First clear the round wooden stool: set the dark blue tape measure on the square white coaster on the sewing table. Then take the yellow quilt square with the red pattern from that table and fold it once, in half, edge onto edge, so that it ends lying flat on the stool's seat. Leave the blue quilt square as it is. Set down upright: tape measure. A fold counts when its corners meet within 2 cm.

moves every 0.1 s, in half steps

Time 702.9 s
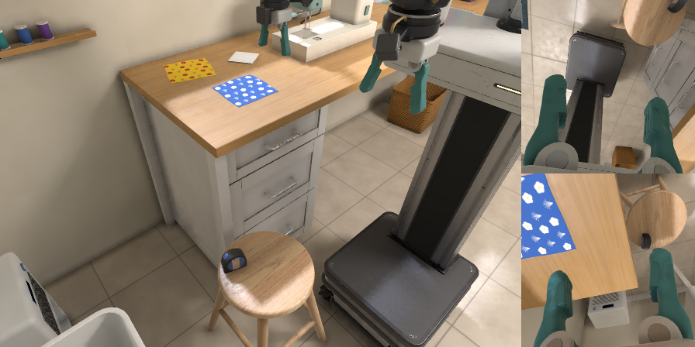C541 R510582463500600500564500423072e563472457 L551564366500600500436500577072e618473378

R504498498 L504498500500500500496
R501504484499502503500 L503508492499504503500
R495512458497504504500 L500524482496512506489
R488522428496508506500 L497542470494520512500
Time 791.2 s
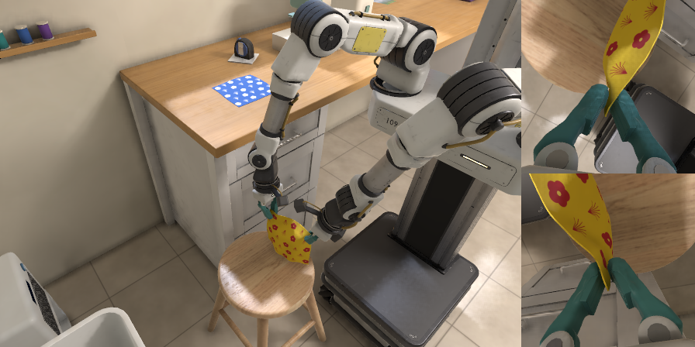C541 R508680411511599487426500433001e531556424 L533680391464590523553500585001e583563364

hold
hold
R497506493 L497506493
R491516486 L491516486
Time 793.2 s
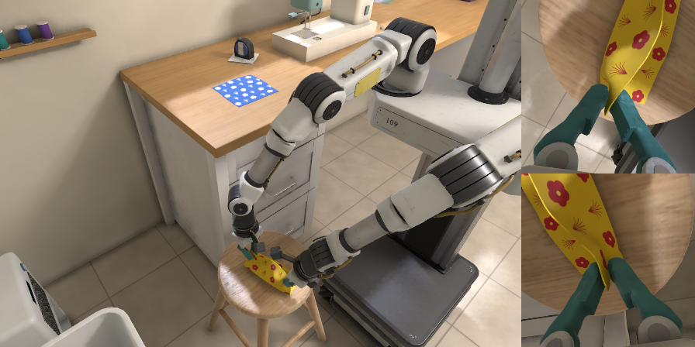C541 R494704394511599487426500433001e534590417 L518704374464590523553500585001e587596359

hold
hold
hold
hold
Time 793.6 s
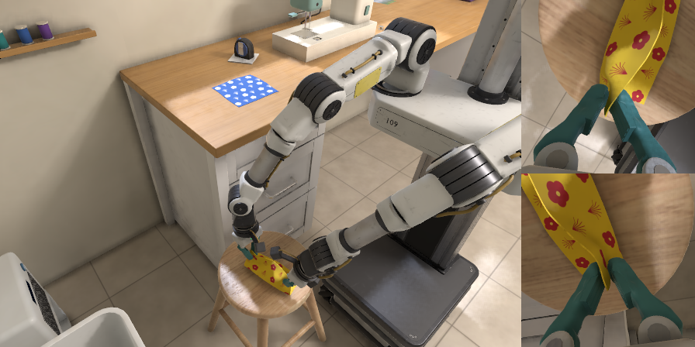C541 R494704394511599487426500433001e534590417 L518704374464590523553500585001e587596359

hold
R501500497496498502500 L507502505497500504500
R502504499494498505500 L511504510494498505500
R508510507492496506500 L518510518492496506500
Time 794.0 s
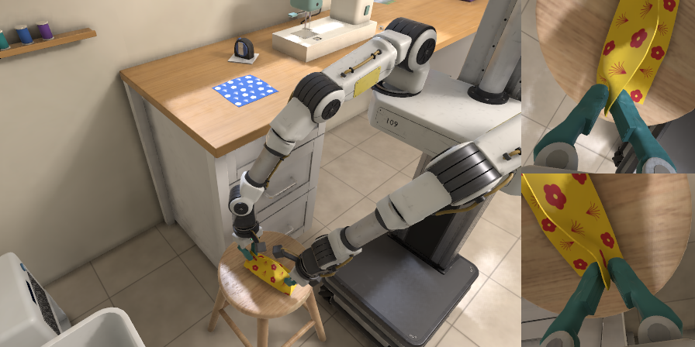C541 R494705394510598485426497432001e533590418 L520705375462590520553503585001e587595359

R516512519490496507500 L520512524490496507500
R519516522490496507500 L521518525490496507500
R519518522490498507500 L519520522490496507500
R518522518492496506500 L517522516490496507500
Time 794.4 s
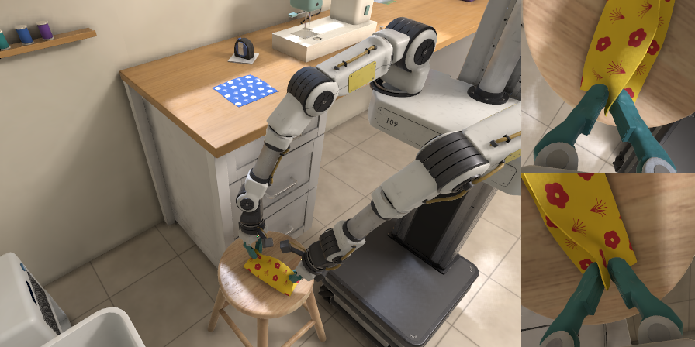C541 R497708398506598479428489431001e530589422 L523709380457589514550511586001e584594365

R514524515492496506500 L514524515490496507500
R512526512490496507500 L511524513490496507500
R509524509491498509500 L509524509492496506500
R505524506491496509500 L507524505492496506500
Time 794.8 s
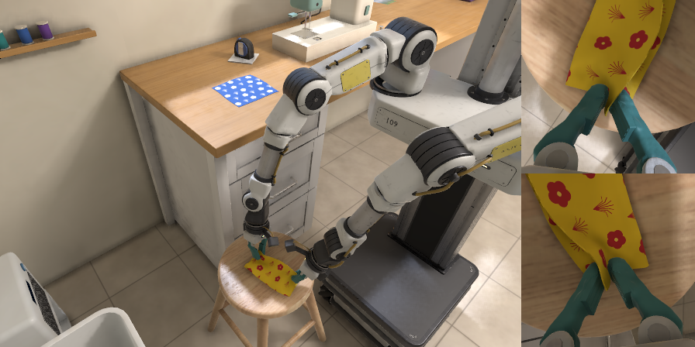C541 R499714400502596473431482430001e528592428 L525714382454588507547518586001e583597372

R504522503490496507500 L504522505491496509500
R503520501490496507500 L504520503491496509500
R500514500492498506500 L502516499490496507500e505520542
R500508500494498505500 Le501514530
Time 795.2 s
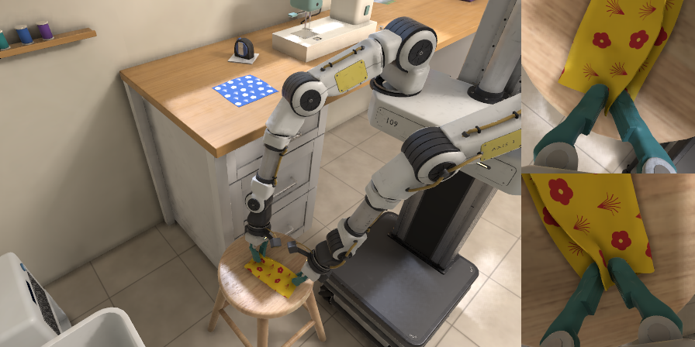C541 R499718400499595468433475430001e528597434 L525718382449586501544525586001e584601379

L500502500
hold
hold
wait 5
R504496503500500500513 L503496501501500502513
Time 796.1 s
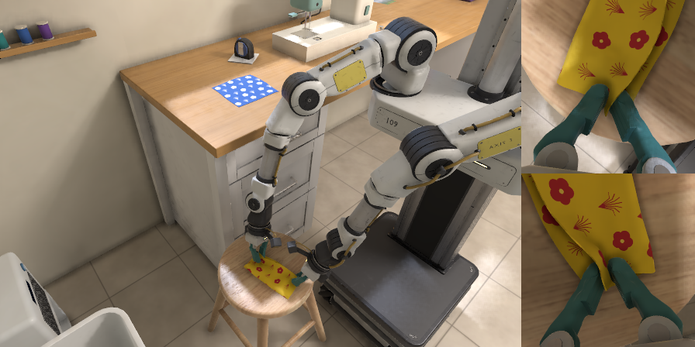C541 R499718401498594467434474430001e528598436 L525718382449586500544525586001e584602381

R504494505500500500519 L504494505501500502519
R507492505 L505492506
R507492505 L505492506
R506492508 L508492507
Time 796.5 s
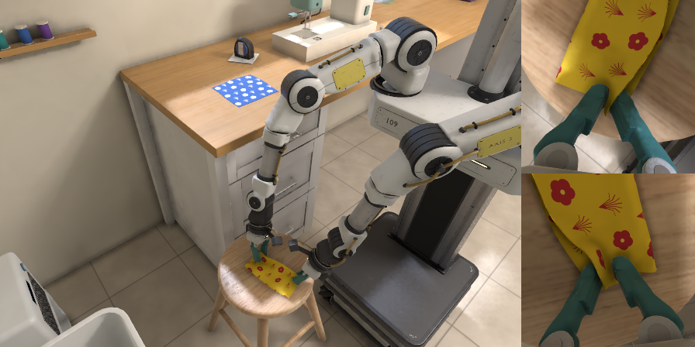C541 R500717401498594467434474430018e527596437 L526717383449586501544525586001e583600381

R507494510 L509494509
R511494513 L511496513
R512490512 L511490513
R511470513 L512468512
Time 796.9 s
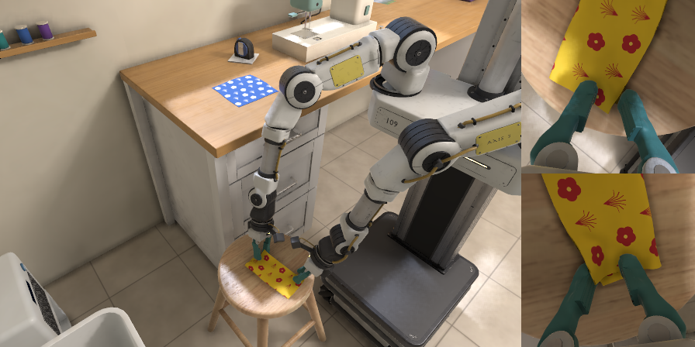C541 R501716404498594467434474430020e526594440 L527716385449586501544525586020e583598383

R509448514500500500508 L515442508500500500509
R506420513 L526416494
R505404511500500500518 L537404476500500500509
R501396506 L544400461
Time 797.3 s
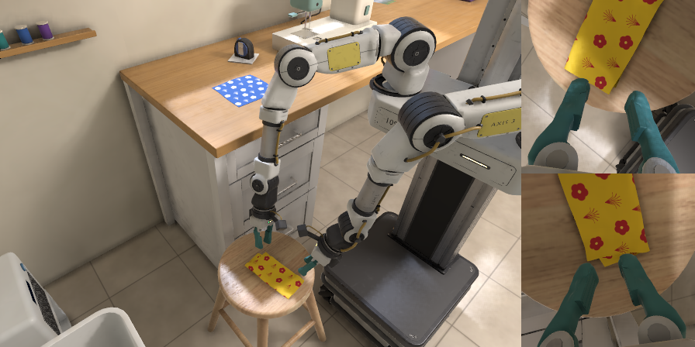C541 R502703406497594467433474430021e522581445 L532702385449586501543525586038e579582382

R500398504502500499522 L544404459500500500505
R500416504 L539420466
R500436504 L529438473
R501462502 L517464485
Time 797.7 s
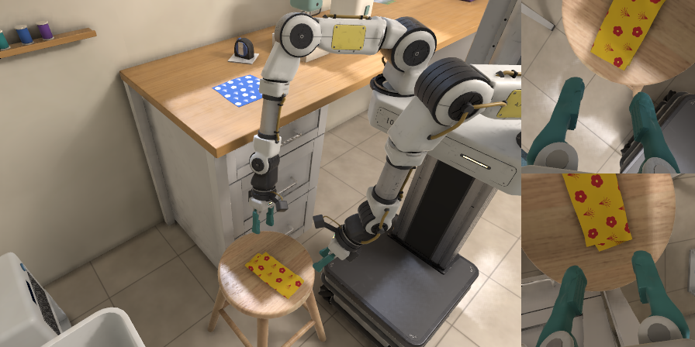C541 R502687407497595468433474430043e523565445 L539687378448586501543525586043e580565376

hold
hold
hold
L502498499
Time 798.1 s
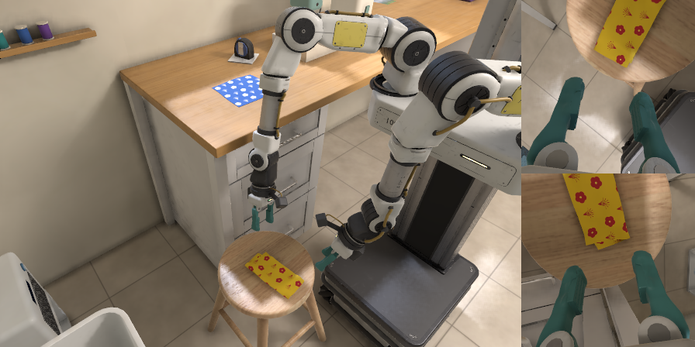C541 R502685407498595468433475430043e523563445 L540685377449586501543525586043e580563375

R504512500504500498489
R508536503513504494500
R513566505522506490473
R517588507529510486500
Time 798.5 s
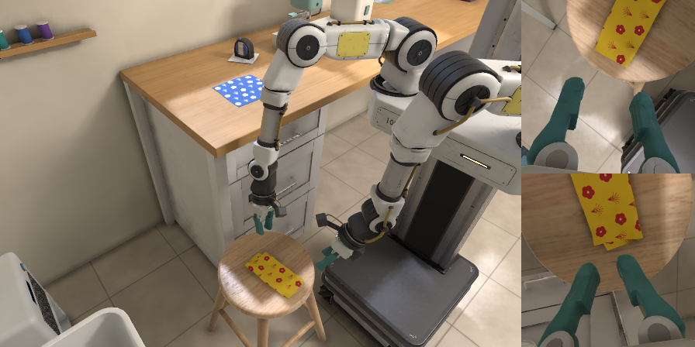C541 R503694407502597476430484430016e524567436 L540685377449586501543525586043e580563375

R518600509533510486483
R516602510535510485500
R514592506530508488500
R511576504519504493500
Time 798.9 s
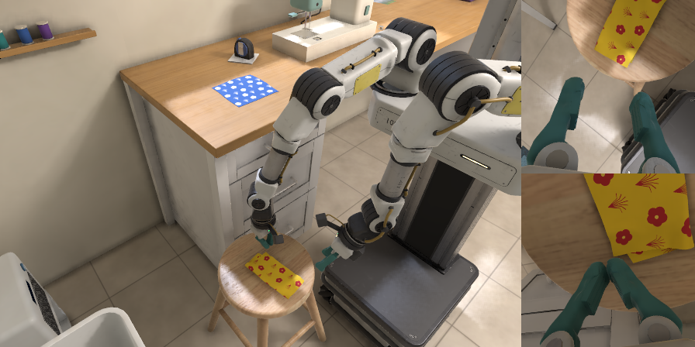C541 R506713409511599496426506433000e533588417 L540685377449586501543525586043e580563375

R505556502
R504538503
R503522501
R502508499501500502500
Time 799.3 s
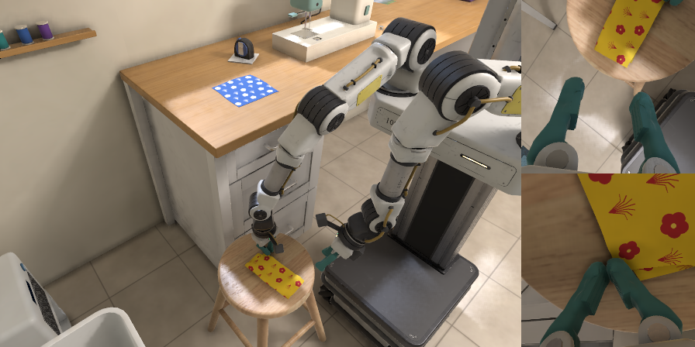C541 R506720409512599498426507433000e536598417 L540685377449586501543525586043e580563375

hold
hold
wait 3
R501498502
hold
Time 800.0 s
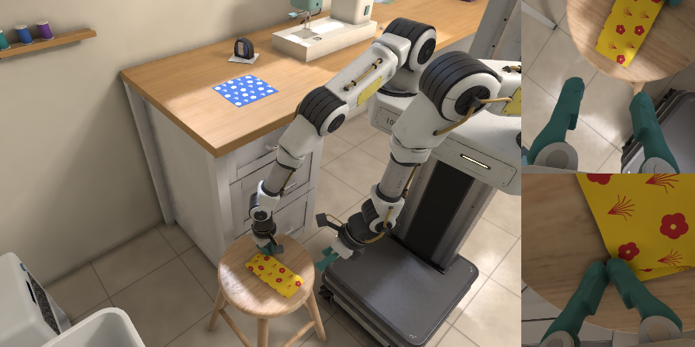C541 R506720409511599498426507433000e537599417 L540685377449586501543525586043e580563375

hold
R500498500
hold
hold
R503500501
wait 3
R496500502
R493500503
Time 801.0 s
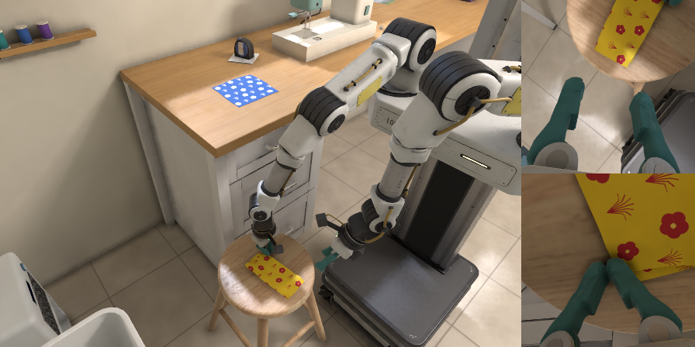C541 R506720409511599498426507433000e537599418 L540685377449586501543525586043e580563375

R489500505
R487500504
R487500504
R488500503
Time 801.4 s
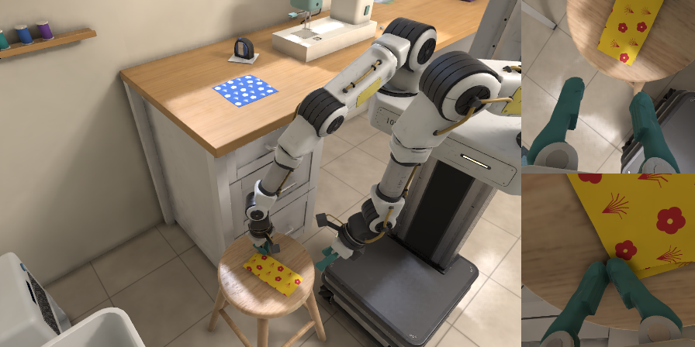C541 R504720410511599498426507433000e537601419 L540685377449586501543525586043e580563375

R492500502
R495500503
hold
hold
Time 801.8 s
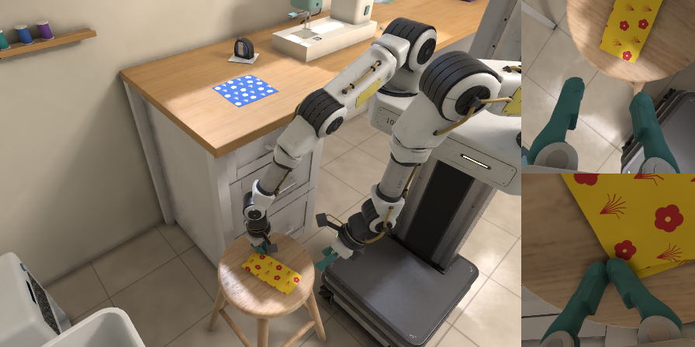C541 R502720410511599498426507433000e536601419 L540685377449586501543525586043e580563375

hold
R501494502
R500486500500502500510
R497476499501504502506
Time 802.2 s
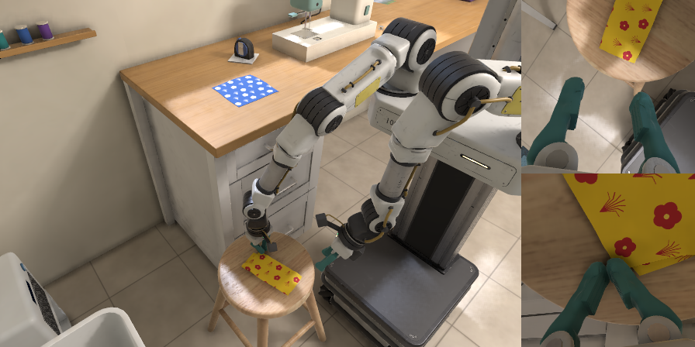C541 R502719411511599498425507434000e536600419 L540685377449586501543525586043e580563375

R497468499500508504508
R493474499501512506500
R491482500501514506507
R488490499503516507500
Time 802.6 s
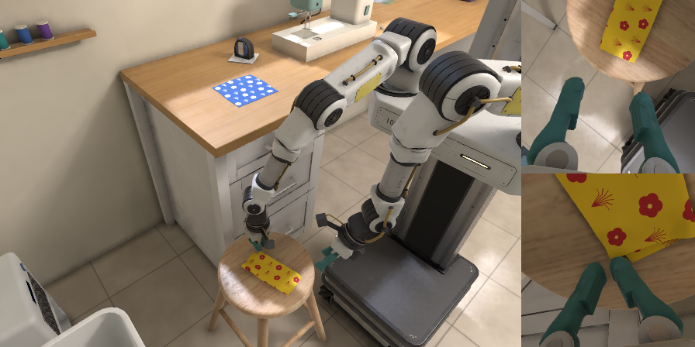C541 R500715411507600498420504440011e535595417 L540685377449586501543525586043e580563375

R490492498503516507509
R490492498503516507500
R488492499502516508504
R488492499502516508500
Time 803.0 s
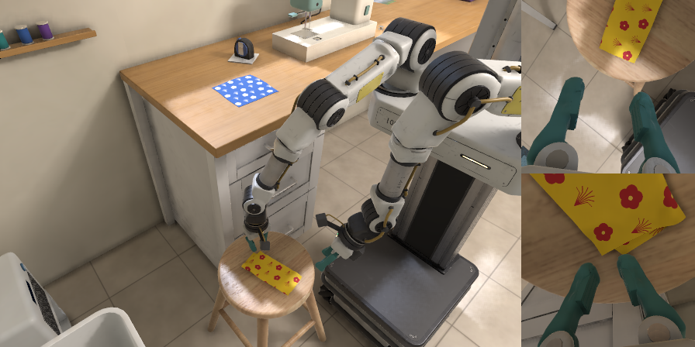C541 R498714410502600499414501449018e536594416 L540685377449586501543525586043e580563375

R491492500501514506500
R496494500502508504500
hold
hold
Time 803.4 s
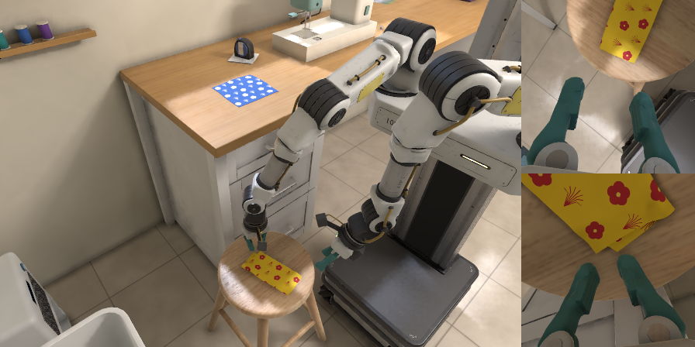C541 R497713410500600500412500453018e536593415 L540685377449586501543525586043e580563375

hold
R501510497500504500500
R501522497500506500500
R498528496501508502500
R499524498
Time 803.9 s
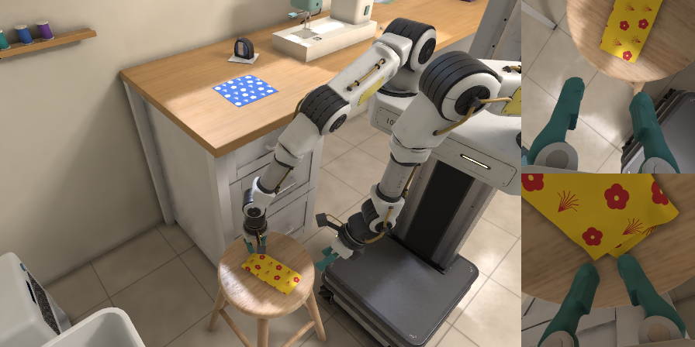C541 R497717410500600500410500456018e537598416 L540685377449586501543525586043e580563375

R502520499
R503516501500502500500
hold
R502502499498500501497
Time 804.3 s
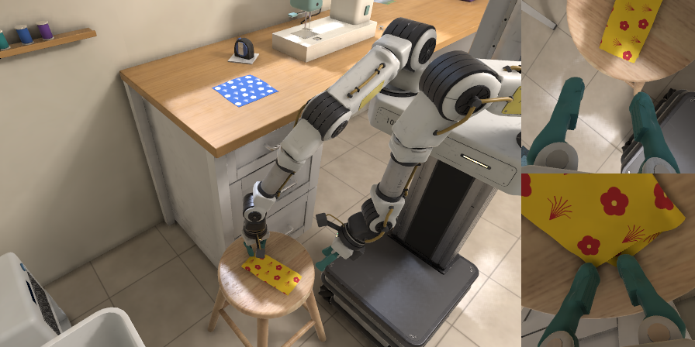C541 R497720410500600500409500458018e539602417 L540685377449586501543525586043e580563375

hold
R503502501500500500500
R503502501
hold
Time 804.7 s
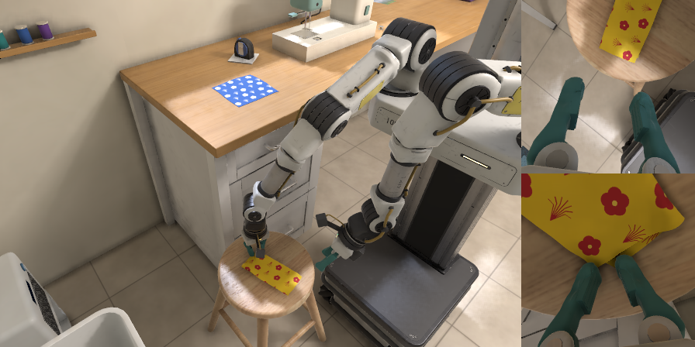C541 R496720409500600500409500458015e538602417 L540685377449586501543525586043e580563375

hold
R500502500500500500495
R500502500500500500493
R497502499
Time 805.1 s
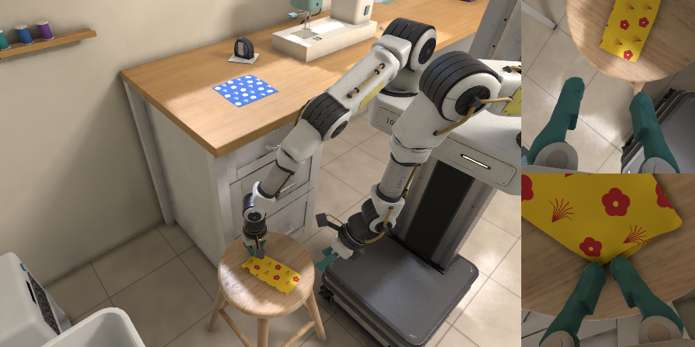C541 R496720409500600500409500458005e538602417 L540685377449586501543525586043e580563375

R497500499500500500497
R497500499
R499498498500500500506
hold
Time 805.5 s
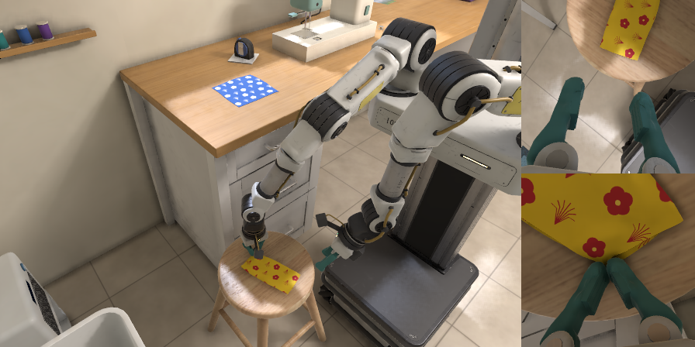C541 R495720409500600500409500458000e539603418 L540685377449586501543525586043e580563375

R499500498
hold
hold
hold
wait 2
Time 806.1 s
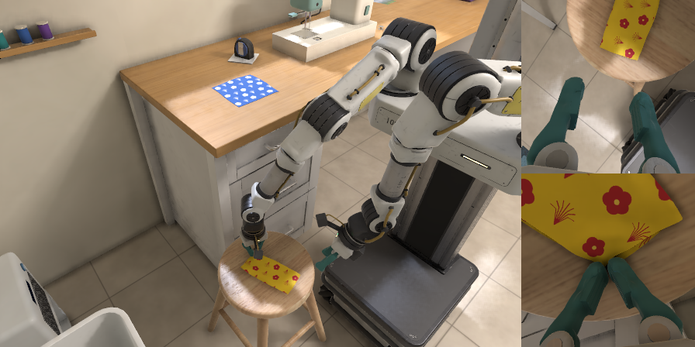C541 R495720409500600500409500458002e539604418 L540685377449586501543525586043e580563375

R501494502
R501490502500500500507
R502486499
R502484499500500500516
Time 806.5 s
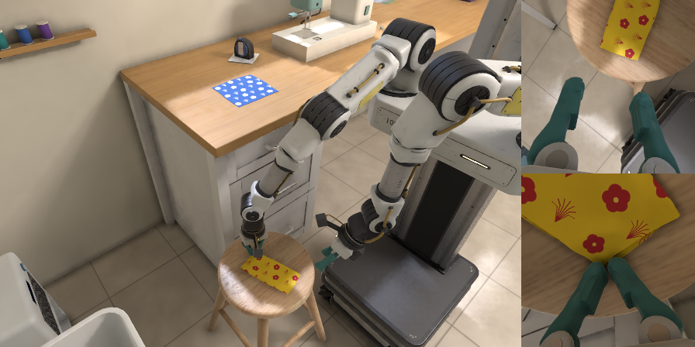C541 R495719409500600500409500458004e538602417 L540685377449586501543525586043e580563375

R502482499
R503478501500500500518
R503460501498498501500
R504438498496496502512
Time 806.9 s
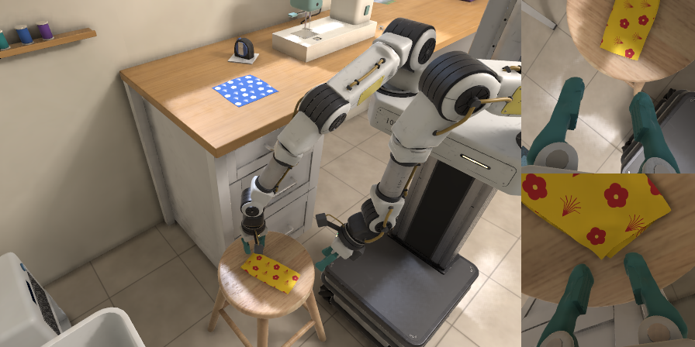C541 R495713409500600499410499457034e537596416 L540685377449586501543525586043e580563375

R512416497486488502500
R521406492477480502511
R527400491472474502500
R528404489472474502506
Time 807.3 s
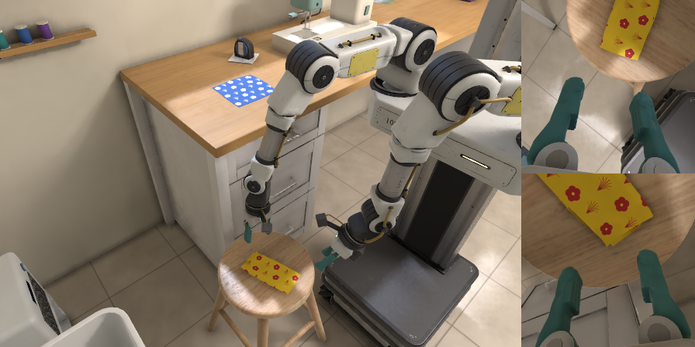C541 R499696408498599485416490446056e529575422 L540685377449586501544525586043e580563375

R523418489475478503500
R518436491479482501500
R511462495
hold
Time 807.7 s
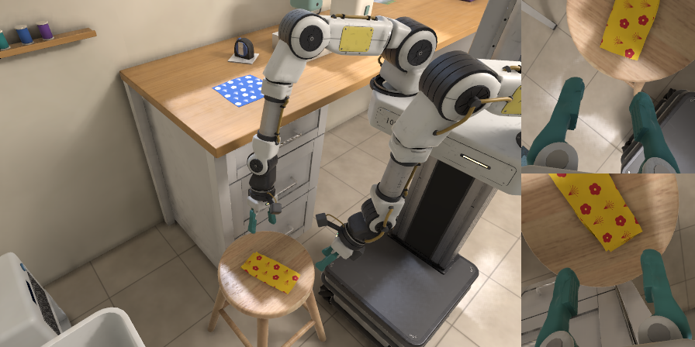C541 R502686406499596473422483440058e525562436 L540685377449586501543525586043e580563375

hold
hold
hold
hold
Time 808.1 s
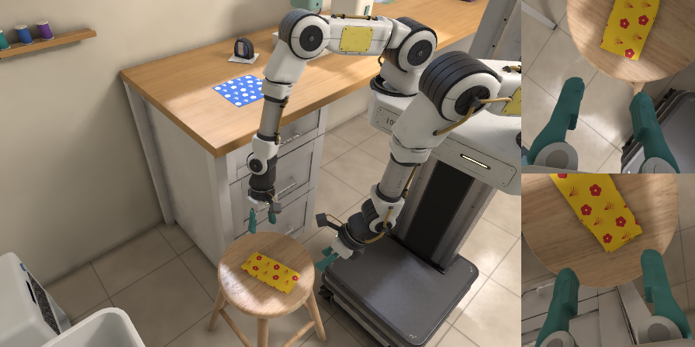C541 R502686406500596473422483440058e525562435 L540685377449586501543525586043e580563375

hold
hold
hold
hold
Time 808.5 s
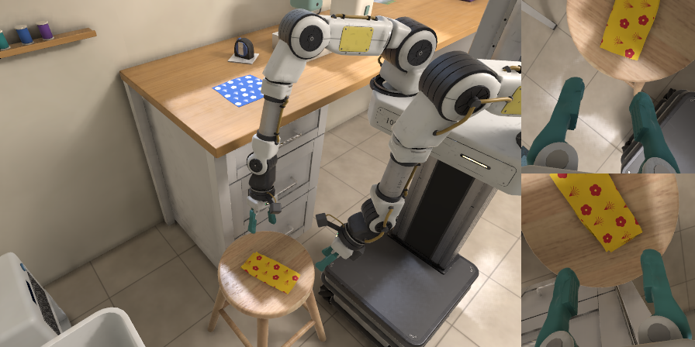C541 R502686406500596473422483440058e525562436 L540685377449586501543525586043e580563375

done
